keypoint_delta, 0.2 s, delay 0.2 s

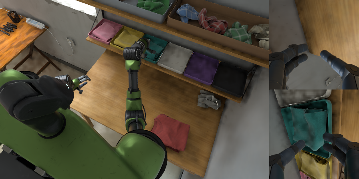R 83 820 767, 26 83 50, -41 56 -72, 35, tips 0 -27 146, 12 26 147, -12 25 147. L -331 1045 676, 53 57 63, -53 80 -28, 24, tips 0 21 145, 12 -20 146, -12 -20 147. Base. Camera 2017, 1 86 50, 100 -1 0

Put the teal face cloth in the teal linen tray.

R498496497499504497503498503t500500500i500501500m500500500 L500500500498504499502497501t500500501i500500500m500500500 B500500500
